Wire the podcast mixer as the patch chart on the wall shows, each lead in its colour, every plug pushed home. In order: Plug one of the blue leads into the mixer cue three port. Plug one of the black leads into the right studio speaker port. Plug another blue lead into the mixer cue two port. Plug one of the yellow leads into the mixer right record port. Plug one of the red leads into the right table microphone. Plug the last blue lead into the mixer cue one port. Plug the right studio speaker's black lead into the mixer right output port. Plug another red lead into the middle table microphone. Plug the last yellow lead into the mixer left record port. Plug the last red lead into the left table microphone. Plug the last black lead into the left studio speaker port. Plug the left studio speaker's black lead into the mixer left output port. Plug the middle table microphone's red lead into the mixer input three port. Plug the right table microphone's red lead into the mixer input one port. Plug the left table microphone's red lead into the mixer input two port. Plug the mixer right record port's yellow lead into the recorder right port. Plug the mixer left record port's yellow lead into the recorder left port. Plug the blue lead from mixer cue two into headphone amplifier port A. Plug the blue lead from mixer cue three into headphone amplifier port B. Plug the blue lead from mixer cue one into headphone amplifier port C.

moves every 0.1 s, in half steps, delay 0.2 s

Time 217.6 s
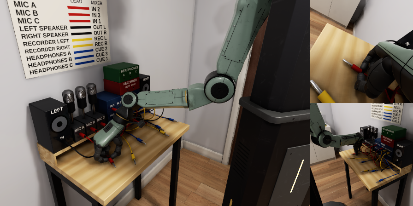C524 R456636414500600500417500444001t522541629i524570631m508553589r487549580e559555416

Rt500503499m500500496r500500497
Rt500501500i500499500m500500496r500500497
Ri500498500m500500496r500501497
Rt500502500
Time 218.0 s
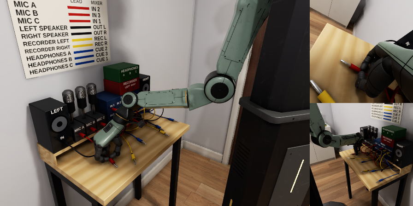C524 R456636414500600500417500443000t523545627i525566629m508553584r487549575e559555416

hold
R502498498
R504492499500502500500t500503499i500497499m500500501
R507482497500510498500r500500501
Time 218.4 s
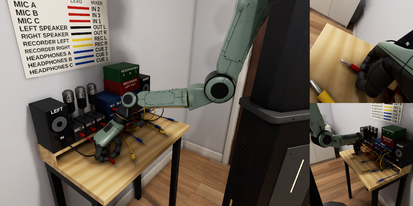C524 R456636414500600500417500444000t522545628i525566630m508553580r486550572e559555416

R510470494503518495500t500503499
R513466495504530491500t501504498i501496498r500501500
R515466497505542489500m500500499
R514466501503548488500t501505498i501495498r500500498
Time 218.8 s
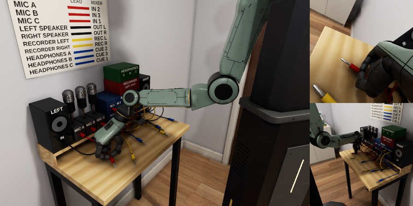C524 R458632413502600501414502450000t522546628i525565630m508553581r486550572e562556414

R513468505500552490500
R513470507498554489500t501506497i501494497r500500499
R514472509496556489500t501508496i501493496m500501499r500501499
R514472511494558488500
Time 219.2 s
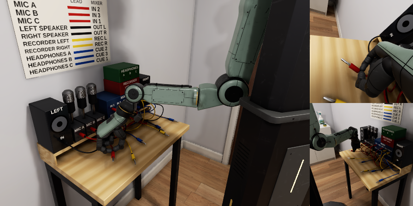C524 R462625414511599500402511483000t523546628i525565630m508553580r486550571e569557412

R513472513492562490500t501509496i502492496m500501498r500501498
R515470516490566491500
R516470518490568491500i502491495m500500498
R517474522488566491500
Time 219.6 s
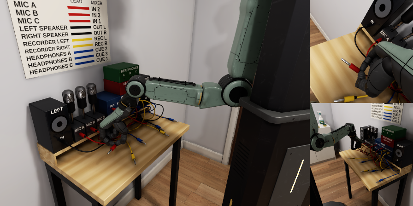C524 R465618416516598489406519527000t523546628i525565630m508554579r486551570e571557411

R518480529485566494500
R521484534484566496500t501510495m500500499r500500499
R523486536484566496500
R524488538484566498500
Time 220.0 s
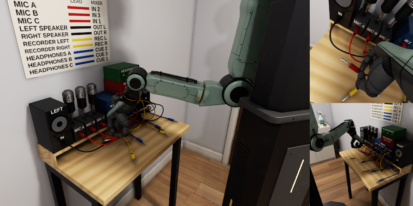C524 R468612420510595472432527568000t522546629i526565631m508554577r486551569e572557411

R522488538483566502500
R522488538483566504500
R521488542486566507500
R520488548488566508500
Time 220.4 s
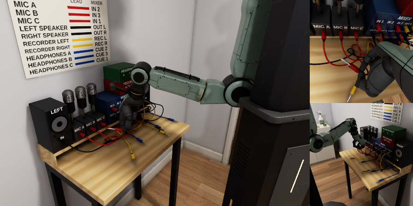C524 R473609428492591459473538588000t522546629i526565631m508554576r486551568e574557411

R517486559491566510500
R515488569495566511500
R508496572497562512500
R500504570502556511500
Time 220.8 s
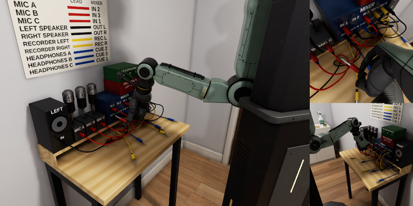C524 R476606439464585461516547587000t522546629i526565631m508554576r486551568e577557411

R492512562505546507500
R483520547505538505500
R478524534503530505500
R479524522503522503500
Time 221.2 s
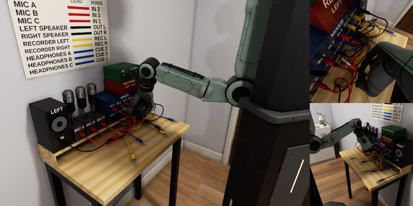C524 R476606455444581480547550573000t522546629i526565631m508554576r486551568e576557411

R484518515503516503500
R490512510503510503500m500500499
R497506505502506500500t501506497i500493497r500501499
Rt501504498i500495498
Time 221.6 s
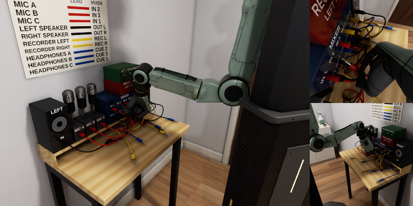C524 R471611461439579493558550564000t522547629i526565631m508554576r486551568e571557413

hold
hold
R494498499500498500500
R490498498
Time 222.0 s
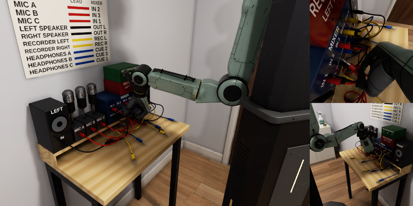C524 R470612462439579495559550563000t522546629i525565631m508554575r486552567e570557413

R486498497500498500500
R484496496500498500500
R485496501t501505497i501495497r500499501
R488498506t501506497i501494496
